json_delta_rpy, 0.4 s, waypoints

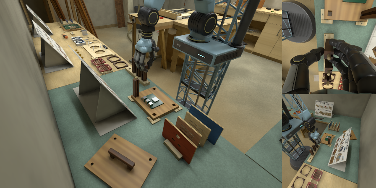R 491 2 119, 3 0 -100, 100 4 3, 24, tips 0 -26 176, 30 8 178, 0 21 178, -30 8 178. Base. Camera 949 692 554, -42 -67 -62, -85 52 2

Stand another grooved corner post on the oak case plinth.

{"arm": {"grip": 0.04, "thumb": {"thumb_x": 0.0, "thumb_y": 6.3, "thumb_z": -1.3}, "index": {"index_x": 0.0, "index_y": -0.3, "index_z": -0.7}, "middle": {"middle_x": 0.0, "middle_y": -6.4, "middle_z": -0.7}, "ring": {"ring_x": 0.0, "ring_y": -0.3, "ring_z": -0.7}}, "base": {"forward": 0.1, "left": 0.0, "turn_left": 0.0}}
